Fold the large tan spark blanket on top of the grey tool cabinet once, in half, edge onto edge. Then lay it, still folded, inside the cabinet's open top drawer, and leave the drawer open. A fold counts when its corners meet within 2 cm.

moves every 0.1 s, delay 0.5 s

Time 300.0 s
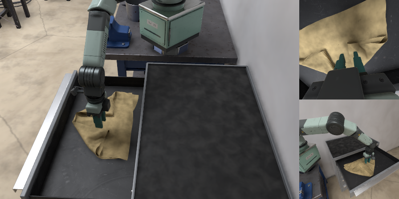C543 R452701431500600500482500402027e466594496

R500512499
R500508500
R500504500
hold
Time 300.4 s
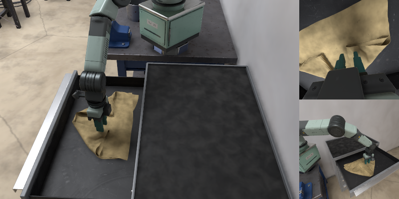C543 R453706430500600500477500403027e467599495

hold
R500500499500500500473
R500500498
R500500498
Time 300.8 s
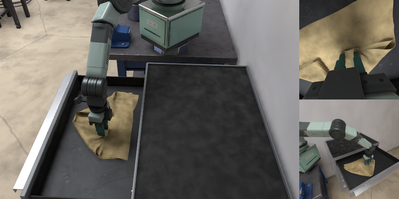C543 R453711429500600500477500403027e468604494

R499500498
R499500497
hold
R500500498
R499499498
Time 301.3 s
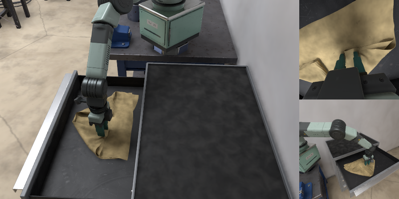C543 R453711429500600500477500403020e469604493

R498495497
R496490497
R494483496
R493479495
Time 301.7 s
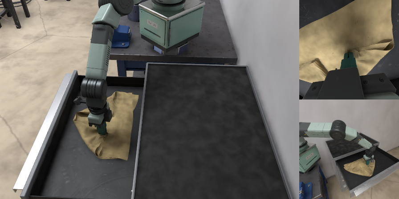C543 R453711428500600500477500403002e469605493

R495485496
R498494499
hold
hold
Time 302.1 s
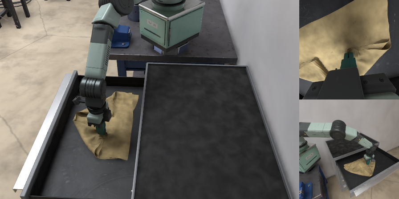C543 R453710427500600500477500403002e469605493

hold
hold
hold
hold
